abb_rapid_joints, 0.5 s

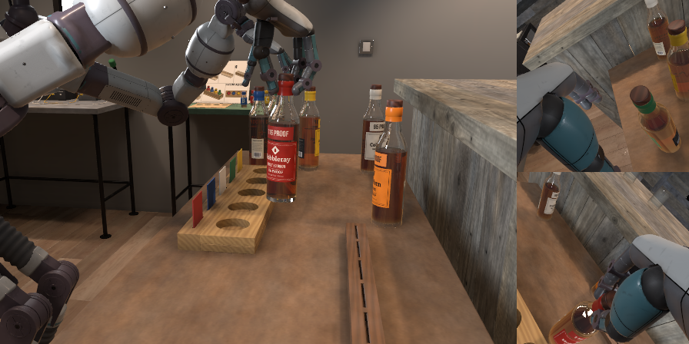R joints 108 58 -47 95 77 -84 10, 804 -364 273, 0 0 -100, 93 37 0, 16, tips 22 39 152, 31 75 154, 6 77 155. L joints 89 38 -22 107 44 -108 29, 782 287 237, 0 0 -100, -100 0 0, 119, tips 21 14 152, 30 -130 154, 6 -130 154. Torso joints 356. Camera 765 -1247 335, -1 97 -25, 100 1 0
T_ROB_R: MoveAbsJ [108.1,57.5,-47.2,94.7,77.2,-84.4,9.6], vmax, fine, tool0;
T_ROB_R: g_MoveTo 16.4;
T_ROB_R: Set_thumb [22.2,39.3,152.5];
T_ROB_R: Set_index [30.5,75.5,154.3];
T_ROB_R: Set_middle [5.7,76.8,154.6];
T_ROB_L: MoveAbsJ [89.3,37.9,-21.9,107.3,44.4,-108.4,29.3], vmax, fine, tool0;
T_ROB_L: g_MoveTo 119.0;
T_ROB_L: Set_thumb [21.3,13.6,151.9];
T_ROB_L: Set_index [29.9,-129.6,153.6];
T_ROB_L: Set_middle [5.8,-130.1,154.5];
Set_torso [356.2];

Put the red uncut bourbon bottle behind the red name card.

T_ROB_R: MoveAbsJ [108.3,61.2,-48.2,102.0,68.4,-88.7,30.4], vmax, fine, tool0;
T_ROB_R: g_MoveTo 1.7;
T_ROB_R: Set_thumb [24.6,69.9,140.3];
T_ROB_R: Set_index [29.2,55.3,145.9];
T_ROB_R: Set_middle [6.5,65.0,149.3];
T_ROB_L: MoveAbsJ [89.4,38.0,-21.8,107.5,44.4,-108.5,29.3], vmax, fine, tool0;
